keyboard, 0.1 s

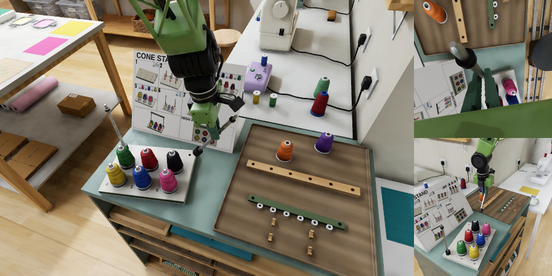R -1 486 456, 17 99 -4, -24 0 -97, 9. Camera 683, -4 73 68, 100 6 0

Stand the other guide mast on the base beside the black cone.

> a9 r3 w9 k1 l4 x9
